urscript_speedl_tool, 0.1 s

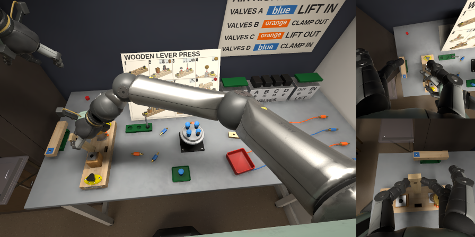R -355 517 321, -71 70 0, -9 -9 99, 21, tips 0 -21 145, 23 76 146, 0 18 146, -23 76 145. L -401 314 465, -3 90 43, 99 8 -10, 50, tips 0 35 145, 23 -99 132, 0 -33 146, -23 -102 129. Base. Camera 665, 0 79 62, 100 0 0

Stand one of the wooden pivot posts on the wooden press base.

speedl(in_tool([-0.013, -0.003, 0.001, 0.02, 0.08, 0.03]), a=5) # right
rq_move(243) # right
set_thumb([0.000, 0.000, 0.000]) # right
set_index([0.000, 0.000, 0.000]) # right
set_middle([0.000, 0.000, 0.000]) # right
set_ring([0.000, 0.000, 0.000]) # right
speedl(in_tool([0.000, 0.000, 0.000, 0.00, 0.00, 0.00]), a=5) # left
rq_move(153) # left
set_thumb([0.000, 0.000, 0.000]) # left
set_index([0.000, 0.000, 0.000]) # left
set_middle([0.000, 0.000, 0.000]) # left
set_ring([0.000, 0.000, 0.000]) # left
set_base([0.000, 0.000, 0.00])
